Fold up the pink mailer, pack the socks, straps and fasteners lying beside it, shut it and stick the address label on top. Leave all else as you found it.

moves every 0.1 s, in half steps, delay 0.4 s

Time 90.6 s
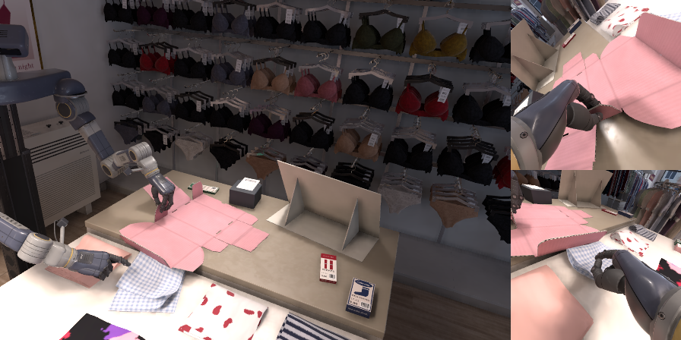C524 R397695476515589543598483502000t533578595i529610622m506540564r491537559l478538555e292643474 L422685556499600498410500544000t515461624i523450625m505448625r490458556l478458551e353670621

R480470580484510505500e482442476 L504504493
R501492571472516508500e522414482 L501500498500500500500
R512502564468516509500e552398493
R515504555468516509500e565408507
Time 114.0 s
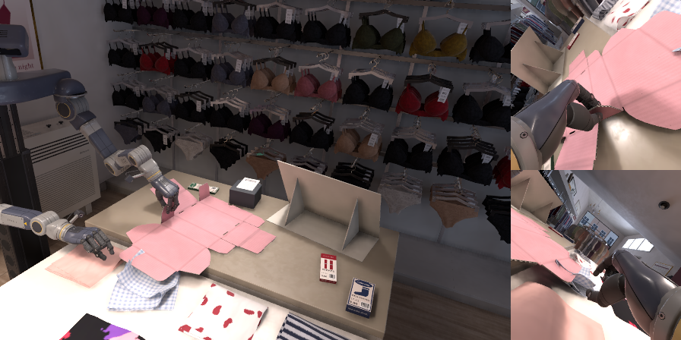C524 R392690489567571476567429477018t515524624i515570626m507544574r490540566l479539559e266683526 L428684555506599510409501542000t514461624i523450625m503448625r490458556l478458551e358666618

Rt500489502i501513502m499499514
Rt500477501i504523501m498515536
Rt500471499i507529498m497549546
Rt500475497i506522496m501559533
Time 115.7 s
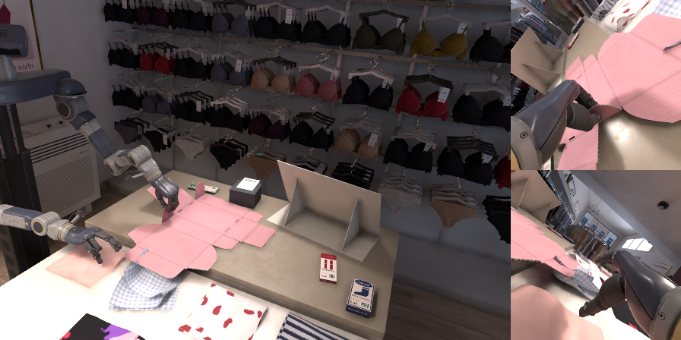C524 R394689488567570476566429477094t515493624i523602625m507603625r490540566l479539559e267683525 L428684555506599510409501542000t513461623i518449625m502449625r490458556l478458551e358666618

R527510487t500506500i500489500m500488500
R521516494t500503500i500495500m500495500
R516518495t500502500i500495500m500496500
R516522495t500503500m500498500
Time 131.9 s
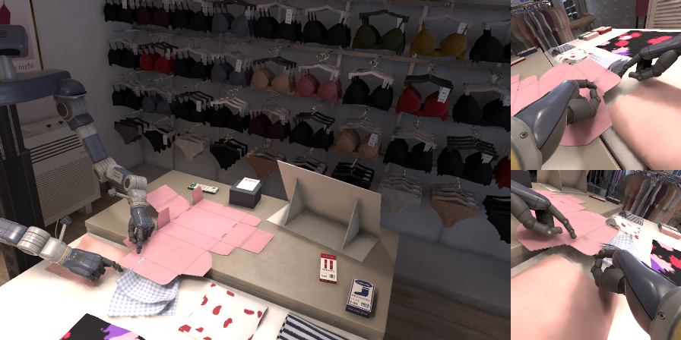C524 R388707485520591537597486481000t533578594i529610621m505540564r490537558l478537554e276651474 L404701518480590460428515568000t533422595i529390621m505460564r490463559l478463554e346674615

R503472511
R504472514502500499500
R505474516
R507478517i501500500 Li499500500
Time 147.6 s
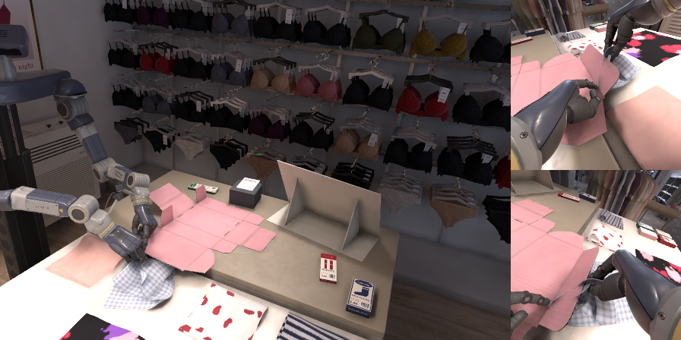C524 R420688485521594526588493453001t514533626i524547625m506551627r490542556l478542551e308639483 L406700521472585454418504557000t533422595i530389621m505460564r490463559l478463554e345674615

hold
Li498503501
R498492501
R498478501
R498464501
R498460501m498482489
R499460502 Li498503501
R498460499t505536484
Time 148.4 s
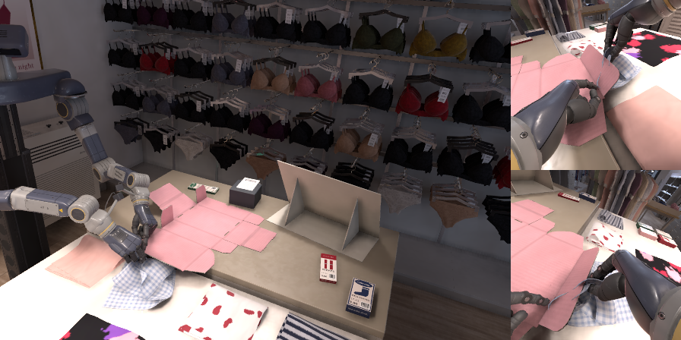C524 R420687485521594526588493454001t514533626i524547625m506551627r490542556l478542551e308639483 L406700521473585454418504557000t533422595i529390621m505460564r490463559l478463554e345674615

R498458499m497484491 Li497505502
R497460497 Li496506503
R497460495
R495462494 Li495508503
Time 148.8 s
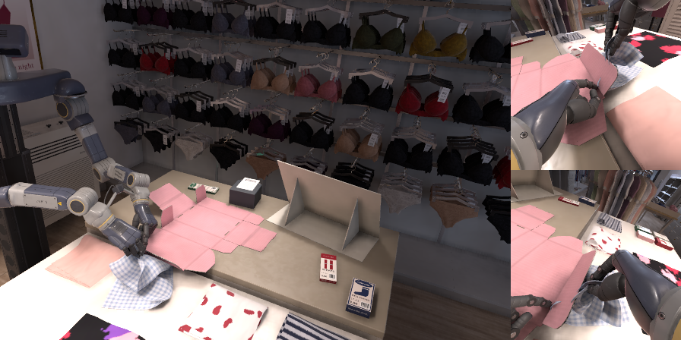C524 R421680485521594526588493454000t514532626i523545624m507549625r490542556l478542551e308636481 L406700521473584454418505557000t533422595i530388621m505460564r490463559l478463554e345674615

R495460496e502478492 Li494508503
R494458494 Li493509504
R494462494 Li492510504
R495474494
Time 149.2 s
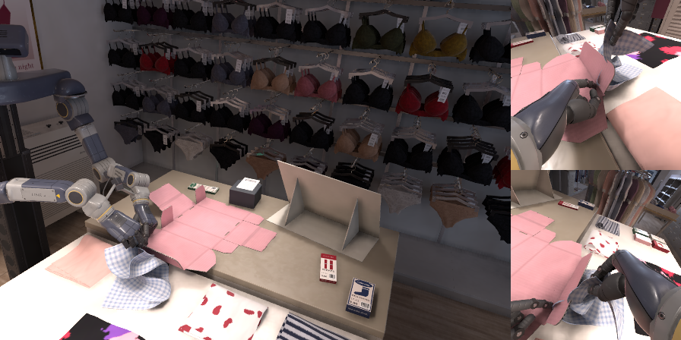C524 R420673484521594526588493454000t513531626i523544623m507549625r490542556l478542551e308633480 L406699520473584453418506557000t533422595i532386620m505460564r490463559l478463554e345674615

R499484498 Li491513505
hold
Li490514505
Li490515506
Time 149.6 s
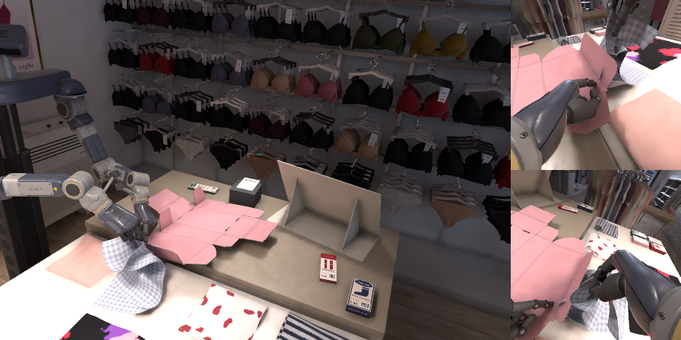C524 R419667484521594526588493454000t511532625i523544623m507550626r490542556l478542551e307630478 L406698520474584452419507558000t533422595i534383618m505460564r490463559l478463554e345674615

Li489516506
Li489517506
Li489516505
Li489516505
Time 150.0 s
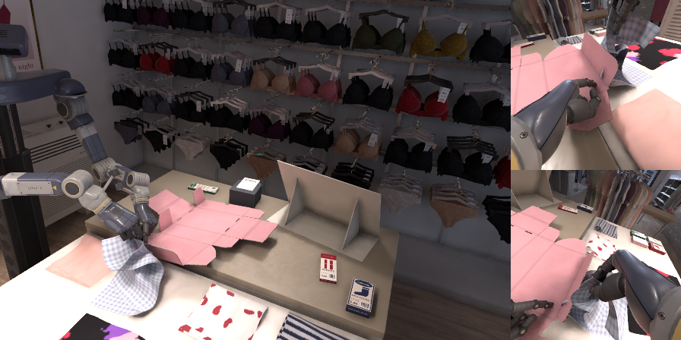C524 R419666484521594526588493454000t511533625i523544623m507550626r490542556l478542551e307630478 L406698520474584452419508558000t533422595i533385619m505460564r490463559l478463554e345674615

Li489516504
Li489517504
Li489517504
Li492513503
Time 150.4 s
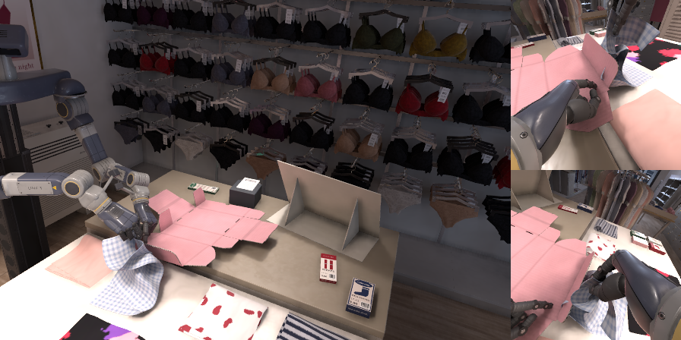C524 R419666484521594526588493454000t511533625i523544623m507550626r490542556l478542551e307630478 L406698520474584452419508557000t533422595i531388621m505460564r490463559l478463554e345674615

Li493512502
hold
Li494511502
hold
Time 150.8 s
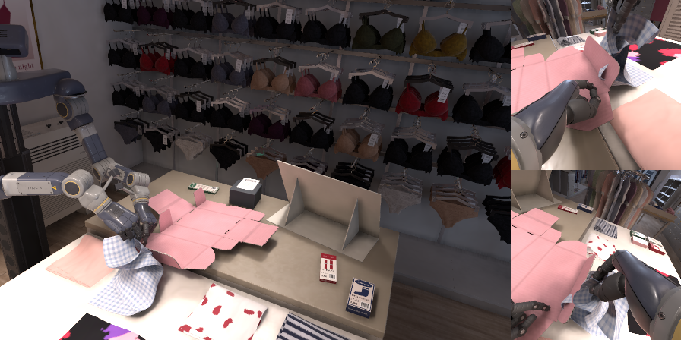C524 R419666483521594526588493454000t510533625i522543623m507550626r490542556l478542551e307630478 L406698520474584452419508557000t533422595i527394622m505459564r490463559l478463554e345674615

Li495511502
Li495510502
Li495509502
hold
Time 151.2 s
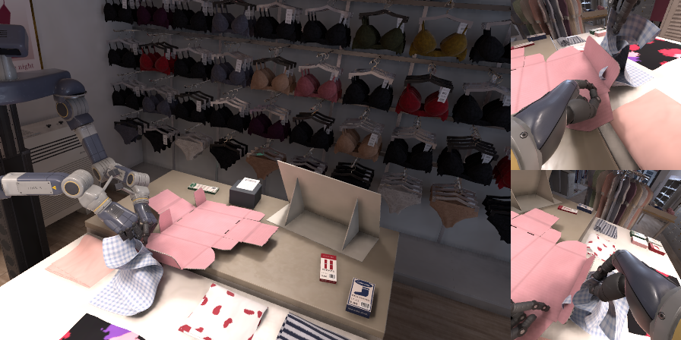C524 R420666483522594526588493454000t510533625i522543623m507550626r490542556l478542551e307630478 L406698520474584452419508557000t533422595i526394622m505459564r490463559l478463554e345674615

Li495508502
hold
Li496507502
Li496507502
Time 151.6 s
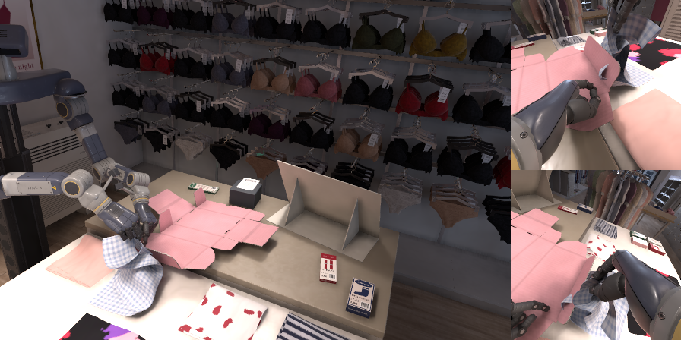C524 R420666483522594526588493454000t510533625i522543623m507550626r490542556l478542551e307630478 L406698520474584452418508557000t533422595i527394622m505459564r490463559l478463554e345674615

Li496506502
Li495505502
Li495505502
Li495504502
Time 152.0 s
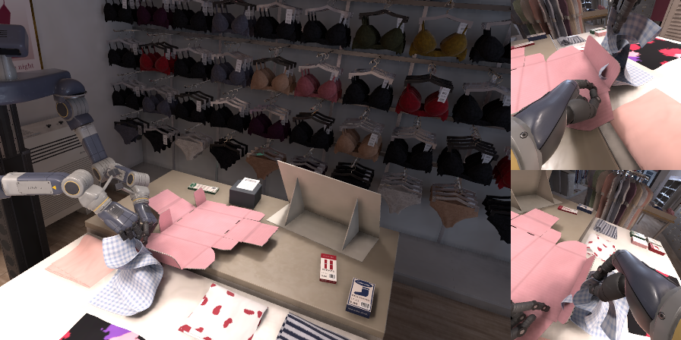C524 R420666483522594526588493454000t510533625i522543623m507550626r490542556l478542551e307630478 L406698521474584452418508557000t533422595i528394622m505459564r490463559l478463554e345674615

hold
hold
Li495505502
hold
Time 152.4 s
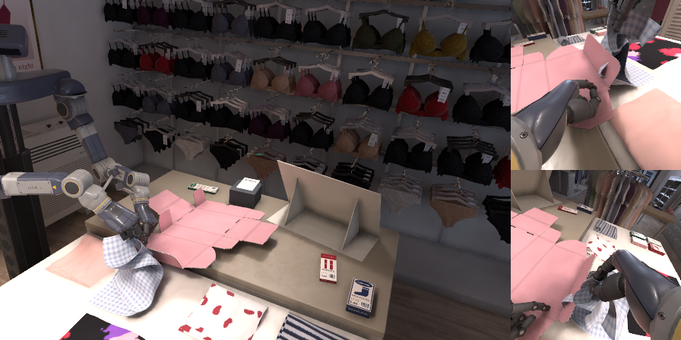C524 R420666483522594526588492454000t510533625i522543623m507550626r490542556l478542551e307630478 L406698521474584452418507557000t533422595i529391622m505459564r490463559l478463554e345674615

Li495506502
hold
hold
hold
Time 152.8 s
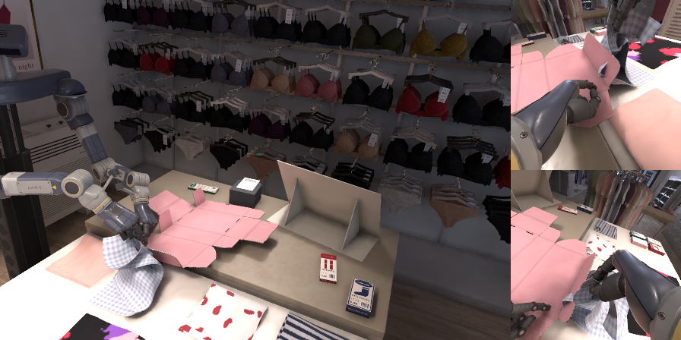C524 R420666483522594526588492454000t510533625i522543623m507550626r490542556l478542551e307630478 L406699521474584453418507557000t533422595i529389622m505459564r490463559l478463554e345674615

hold
R489506495
R482520490
R476528489 Li495505501
R476528489 Li496505501
R477528485
R480530483
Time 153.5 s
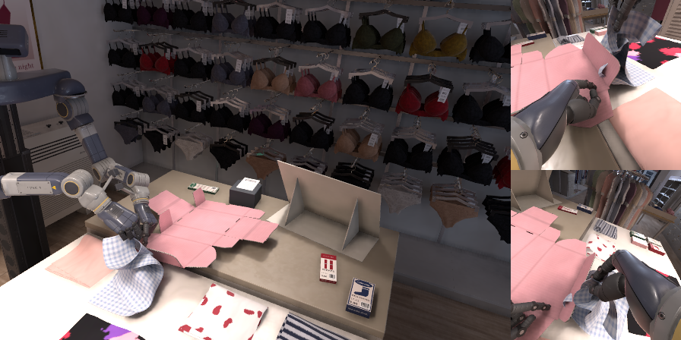C524 R419666483522594526588492454000t510533625i522543623m507550626r490542556l478542551e307630478 L406699521474584453418507557000t533422595i529390622m505459564r490463559l478463554e345674615

R482528482 Li498501500
R482528484e489510497 Li498500500
R481530486497502503500e489506497
R481536488493502504500e492510500 Li499500500
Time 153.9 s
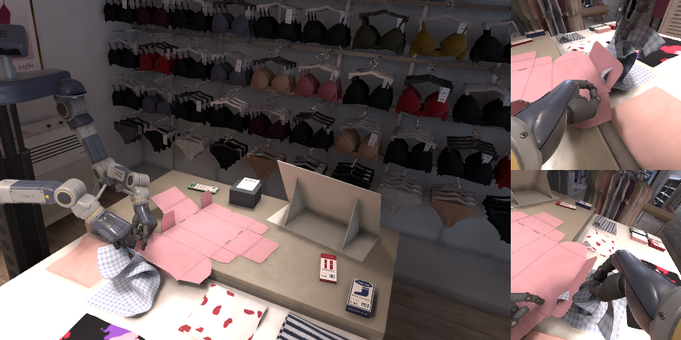C524 R415673480522594526588493453000t510533625i522543623m507550626r490542556l478542551e302635476 L405700521473584454418505558000t533422595i527394622m505459564r490463559l478463554e345674615

R483536488490500505500e495510503 L499500502i499499500
R485536489489500507500e499504502 Li500499500
R486532490488502507500e501504502 Li500499500
R486530492488502507500e501506504 Li501498499
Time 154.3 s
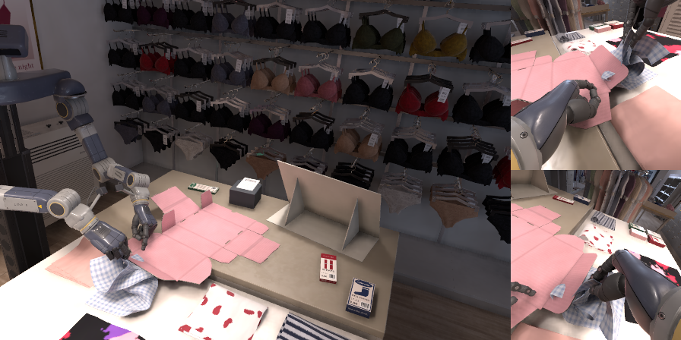C524 R411680475521594525588493453000t510533625i522543623m507550626r490542556l478542551e299638475 L405700521473585454418505557000t533422595i527393622m505459564r490463559l478463554e345674615

R487528494490502505500e501506504
R489530495493500504500 Li502498499
R491530495493500504500
R493528496493500504500 Li501500500
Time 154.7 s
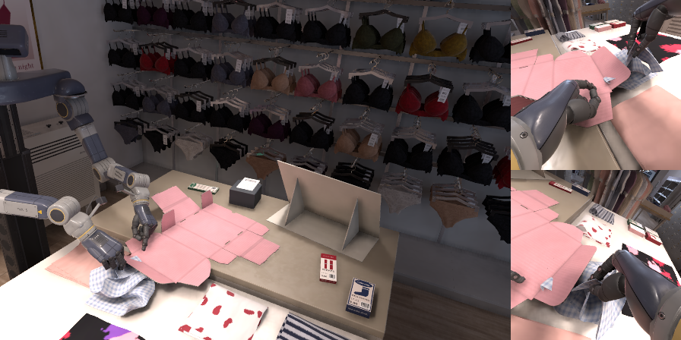C524 R408687472517597518588493453000t510533625i523544623m507549626r490542556l478542551e297639476 L405700521472585454418504557000t533422595i527392622m505459564r490463559l478463554e345674615

R495528496493500502500
R495526496495500503500
R494518498
hold
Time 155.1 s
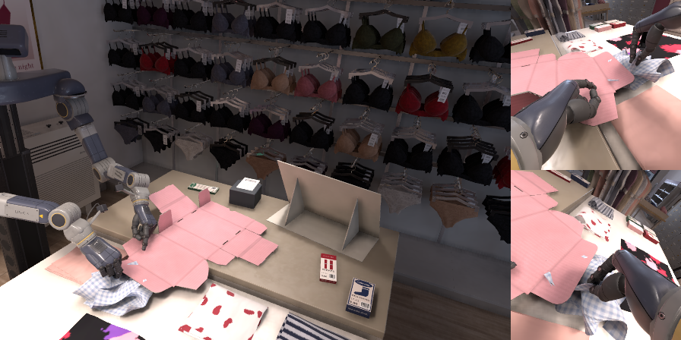C524 R406694471514598512588493453000t510534625i523544624m507548626r490542556l478542551e297641476 L405700521472585455418504557000t533422595i529390621m505459564r490463559l478463554e345674615

hold
hold
Rt507533486r500501500 L503478509
Rt506522492i498497498m498493494r500500502l500499501 L511454518
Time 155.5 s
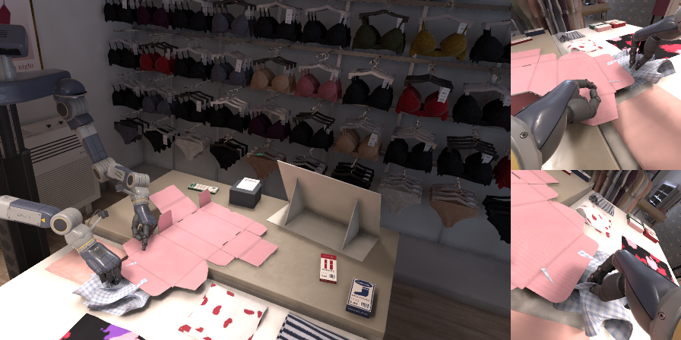C524 R405699470512599509588493453000t511535625i523545624m507549627r490542556l478542551e297642477 L405700521472585455418504557000t533422595i529390621m505459564r490463559l478463554e345674615

R497498503t505501498i502514502m499512498r500499503l500499503 L518432524
R497494503t504485500i502525501m500520499r500498507l501498506 L518420529
R498480501t504479501i500525500m499522499r500499505 L522408538
R499464498t501497501i499504499m499505500 L524406545502500499500
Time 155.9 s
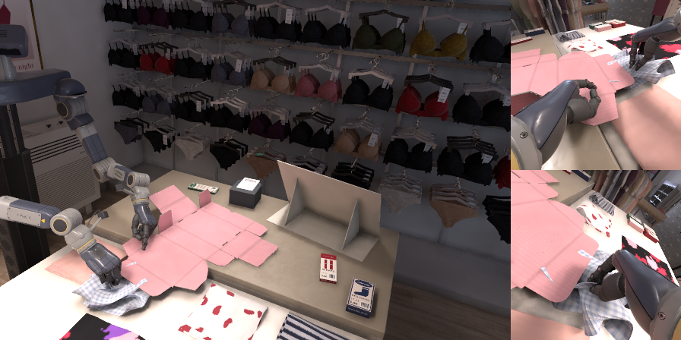C524 R405699469512599508588493453000t511535625i523546624m507549627r490543556l478542551e297643477 L406699521472585455418504557000t533422595i529390621m505459564r490463559l478463554e345674615

R502452492501502498500t500498500i499502500m499505500r500500502l500500502 L534422546518500489500
R512452487502506499500t500499500i500502500m500502500r500500502e514472494 L546444541534500479500e562452496
R530468478505510497500t500490500i500510500m500508500r500500502l500500502 L552468535544500474500
R546484472506512495500t500497500i500503500m500501500 L553486531549498471500
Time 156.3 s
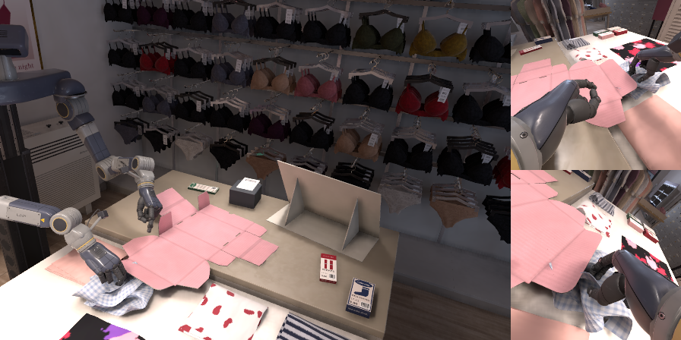C524 R405698469512599508588493453029t515525624i525568626m507568625r490541562l479540556e297642477 L410682528473585454418504557000t533422595i529390621m505459564r490463559l478463554e350671615

R547496475506510495500t500494500i500506500m500505500r500499501 L549494525544498474500
R537502480505508497500r500499501 L540496519534500479500
R519500491503506497500 L522496511521500487500
hold
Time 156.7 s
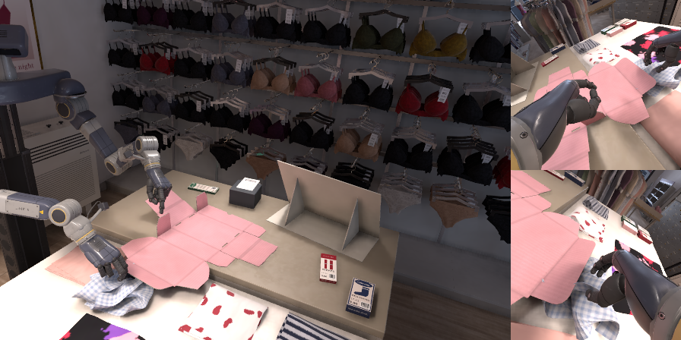C524 R408689466514599510586493449037t515521625i524573625m506574625r490541565l478539559e300637476 L420670537485595474418503557000t533422595i529390621m505459564r490463559l478463554e362663615

L498498501
hold
R498500501
hold
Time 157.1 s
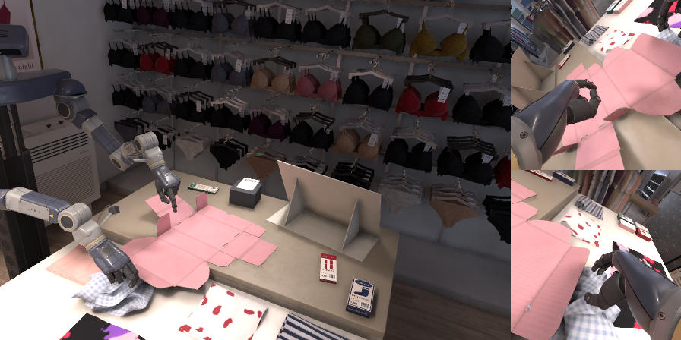C524 R417689462516598513582494444048t515516625i524578625m506578625r490540566l478539559e309635481 L430669542500600499418500557000t533422595i529390621m505459564r490463559l478463554e368656613

Lt500507508i499500501m500501504
Lt497527522i497502502m500501521r500499501
Lt490561531i496505503m500474552r500500502l501500501
Lt486570521i496504502m501441554r500499505l501500502
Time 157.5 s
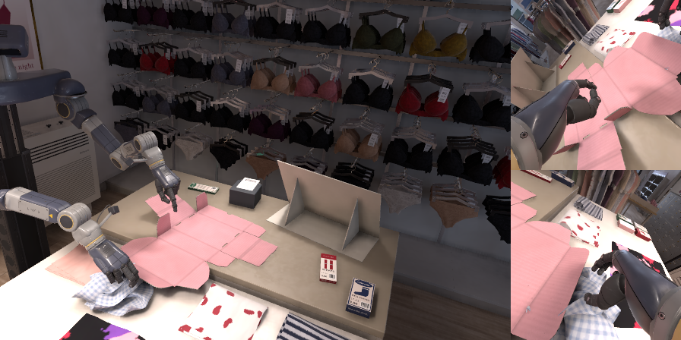C524 R416689461517598512582493444048t515515625i524579625m506579625r490540566l478539559e308635481 L430669542500600500418500557000t533422595i529390621m505459564r490463559l478463554e368656613

Lt486559506m501443534r500499504l501499504
Lt491536496m501464508
Lm500482500r500499501
Lr500499501
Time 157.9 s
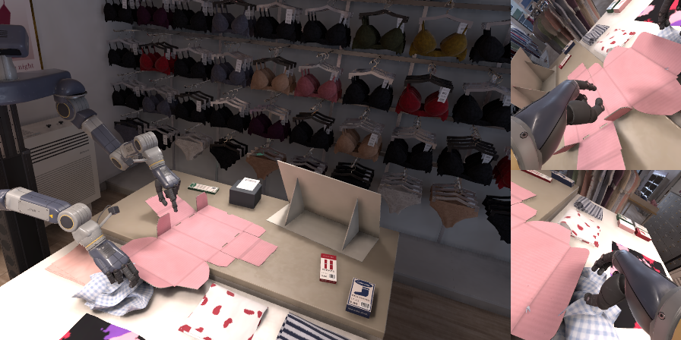C524 R417689462517598513582493444048t515515625i524579625m506579625r490540566l479539559e308635481 L430669542500600500418500557009t530449618i526392623m505459592r490462560l478463555e368656613

Lr500499501l500499501
Lr500499501
Lr500499501
hold
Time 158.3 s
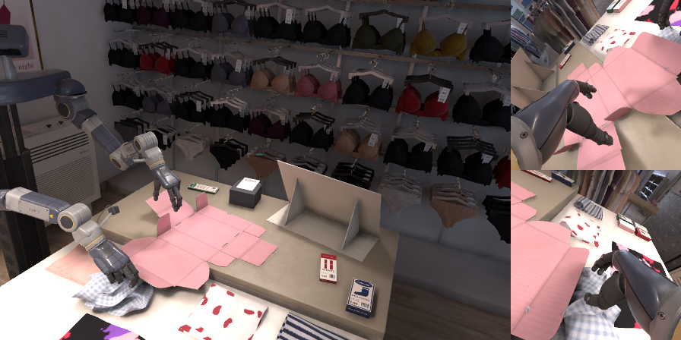C524 R417689462517598513582493444048t515515625i524579625m506579625r490540566l478539559e308635481 L430669542500600500418500557096t516510624i524394624m506399626r490461564l479462558e368656613

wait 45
R479490508 L485502489493502502500t499496502i500504502m500504500
R457482516 L472504475488504505500t499490502i500509502
R437474521e438508462 L455506461483506507500t500491501i500508501m500511500
R425470525500498500500e428508461 L446506452479508508500t500492501i500508500m500508500
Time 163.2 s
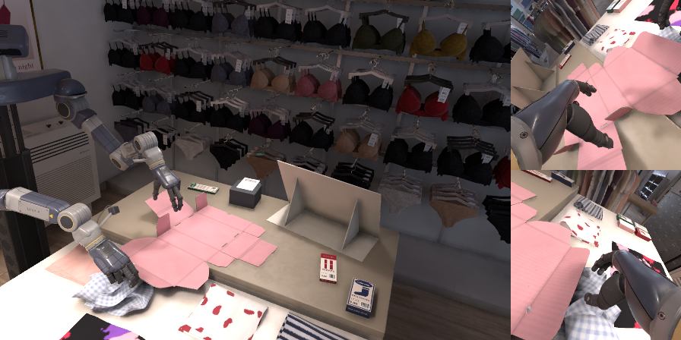C524 R417689462517598513582493444048t515515625i524578625m506579625r490540566l478539559e308635481 L430669542500600500418500557096t516512623i524394624m506394626r490460566l479461559e368656613

R412474528502490499500e414516466 L441510447476510509500t500492500i500510500m500511500
R408484527506482495500e405526475 L442512445474510511500i500511500m500512500
R414500522509470490500e405534488 L445510448474510511500i500511500m500512500
R425514521512460487500e415536499 L449510455478508510500t500496499i500510500m500512500
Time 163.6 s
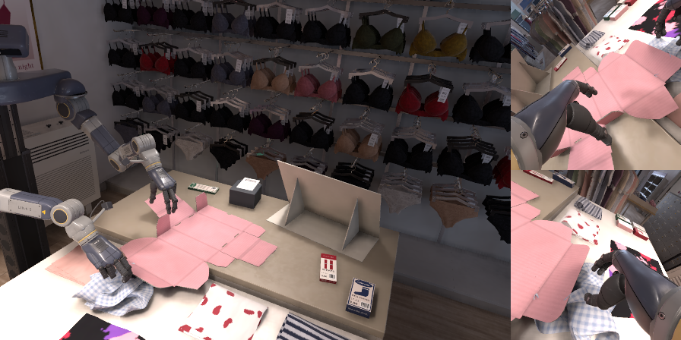C524 R409686464517598512582492443048t515515625i524579625m506579625r490540566l479539559e299637476 L424670537496600492419502559089t515505624i524402626m506400626r490460566l479461559e365658612

R440516517512462487500 L459508464483506507500t500491500i500510500m500507500
R458512514509470490500 L468506474486504506500t500490500i500505500m500505500
R479506508504484495500 L483504487t500491500i500503500m500504500
R493502504 Lt500500499i500503499
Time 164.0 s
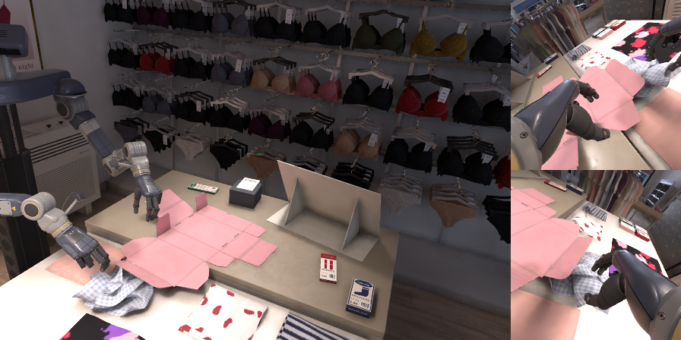C524 R390683469520596518588490454048t515515625i524579625m506579625r490540566l479539559e279642470 L412672524488596474424508564067t515496625i524415626m506415626r490460566l479461559e359664610

Lt501491499i500507499m500507498r500500499l500500499
Lt500499500i500501500m500501500r500500501l500500501
L499498504t501495500i500500501m500501500r500500501l501500500
Lt515494500i501489501m500495502
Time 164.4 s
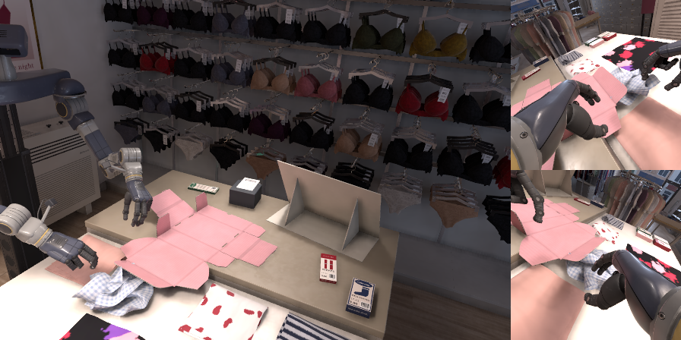C524 R381686472522594528595486473048t515515625i524579625m506579625r490540566l479539559e268648471 L405674517483592465425511566048t515486625i524424626m506423626r490460566l479461559e355666610

Lt540472493i502467496m500480503r499500516l500501504
Lt550452477i502448485m500445495r496474548l496493529
Lt535438461i502446474m499431479r491422546l488461544
Lt500438455i501468481m498448475r493403514l477426525
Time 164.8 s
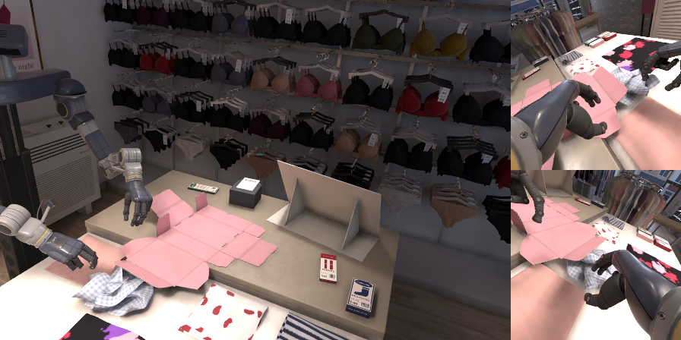C524 R381686472522594528595486474048t515515625i524579625m506579625r490540566l479539559e268648471 L405674517483592465425511566041t515483624i524427626m506427625r490460566l479461560e355666610

Lt487460470i500487490r497428486l483429498
Lt488483487i500493493m499496496r500471483l493465489
Lt494497499i501499499m500510508r500491492l499491493
Lt496507510i502509508m500553523r501521513l500505503
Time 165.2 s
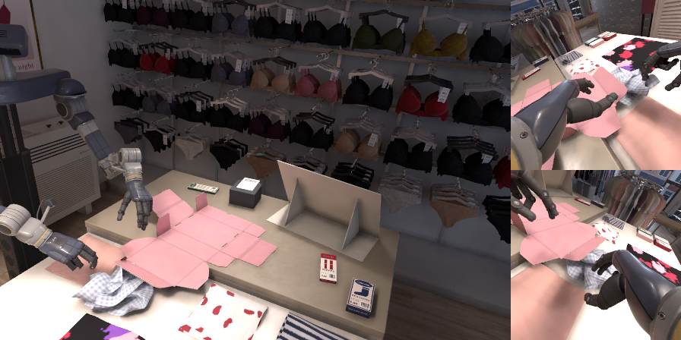C524 R381686472522594528595486474048t515515625i524579625m506579625r490540566l479539559e268648471 L405674517483592465425511566048t570436603i526374612m506372622r486432617l475452591e355666610

Lt490515516i502524519m501597498r505577513l508541511
Lt482520517i501527518m501592456r507600474l518573489
Lt481516510m500552442r506571440l518565458
Lt485507503i500510504l516530456
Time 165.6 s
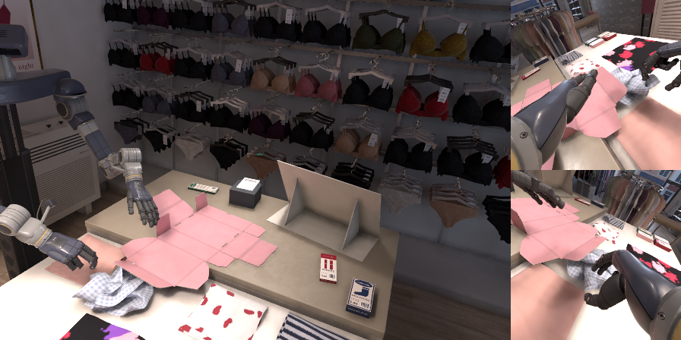C524 R381686472522594528595486474048t515515625i524579625m506579625r490540566l479539559e268648471 L405674517483592465425511566027t558398574i527359600m504353608r482360602l458386593e355666610

Lt494504501l504504474
Lt497503502m500500494l500500493
Lt500503501m500499495l500500497
Rt516506500i500511500m500504501r500500501 Ll500499497
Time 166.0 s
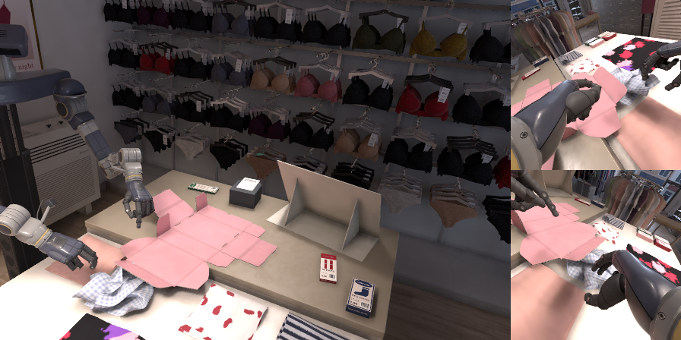C524 R381686472522594528595486474048t515515625i524579625m506579625r490540566l479539559e268648471 L405674517483592465425511566000t543414592i529384619m505457590r489455597l468450594e355666610

Rt542528493i502532495m500520502r499500517l500499506 Ll500500498
Rt552550477i502550483m500543497r496527548l496508530 Ll500500499
Rt535565461i502547476m499560482r493579546l487542544
Rt502562456i500527482m498546481r494597514l480576521
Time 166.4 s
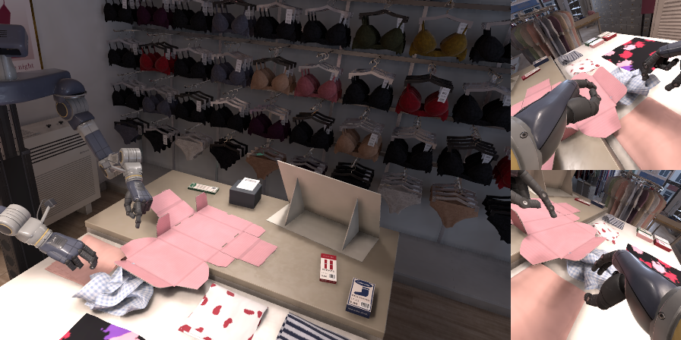C524 R381686472522594528595486474048t515515625i524579625m506579625r490540566l479539559e268648471 L405674517483592465425511566000t532421595i529391621m505461565r490463559l478463557e355666610

Rt486540471i500512490m498524485r496574482l483569497
Rt489515489i500507493m499510491r500522488l495536486
Rt494502501i501500499m500497502r500503498l500512491
Rt494493510i502489510m500451520r501476514l502497502
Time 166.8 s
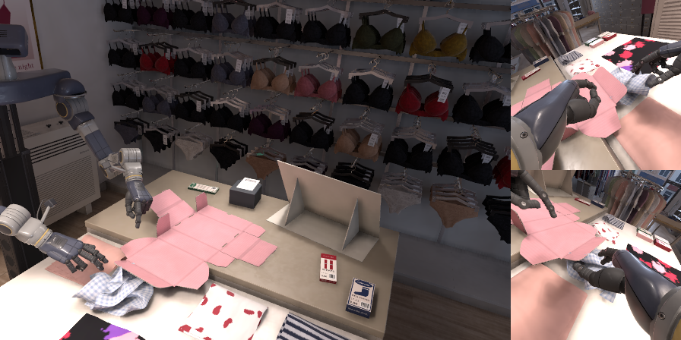C524 R381686472522594528595486474049t572563603i526628611m506624623r486569617l474549593e268648471 L405674517483592465425511566000t533422595i529391621m505460564r490463559l478463555e355666610

Rt488486516i502477518m501402500r505424508l507458514
Rt479481515i502474518m501406457r507404468l516423494
Rt480486508i501481511m500446442r505432443l516431461
Rt486493502i500490505r502479449l517468452
